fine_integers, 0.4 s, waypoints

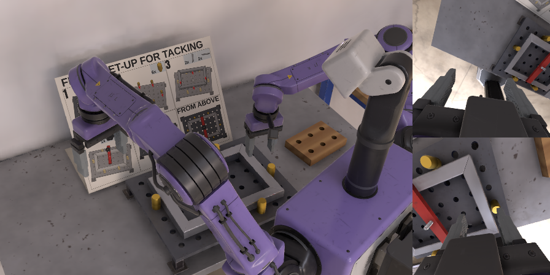R 439 -198 155, 1 0 -100, -43 -90 -1, 58. L 519 276 376, 0 0 -100, 0 -100 0, 94. Base. Camera -240 762 1226, 51 -55 -66, -71 -70 3
43854,-19827,15493,-30587,6965,-126,5769,51880,27564,37599,31405,-7,5,9400,0,0,0

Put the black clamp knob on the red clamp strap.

35005,-34594,13111,-29720,10200,35,5769,51845,27522,37631,31417,-6,21,9400,-2,1,1
